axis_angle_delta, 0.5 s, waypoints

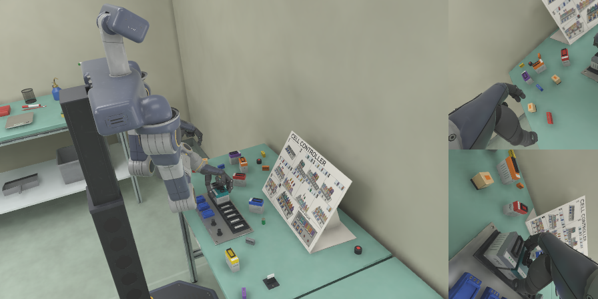R 329 68 57, 1 -49 -87, 100 0 1, 60, tips 11 8 124, 23 82 125, 5 83 125, -10 43 56, -22 41 51. L 308 382 151, 0 0 -100, -100 8 0, 74, tips 15 -2 124, 24 -91 125, 6 -91 125, -10 -40 66, -21 -40 59. Base. Camera -68 -1171 986, 29 82 -49, 92 -38 -9

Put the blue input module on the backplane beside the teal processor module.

right position: 2.7 -3.0 5.0; rotation: 0.54 -0.04 -0.84 13.6; gripper: 7.4; thumb: 0.4 -0.6 0.0; index: 0.1 0.9 0.0; middle: 0.1 0.8 0.0; ring: 0.0 -0.1 0.8; little: 0.1 -0.2 0.7
left position: 0.0 0.0 0.0; gripper: 7.4; thumb: 0.0 0.1 0.0; index: 0.0 0.0 0.0; middle: 0.0 0.0 0.0; ring: 0.0 0.0 -0.1; little: 0.0 0.0 0.0
base: 0.0 0.0 0.0
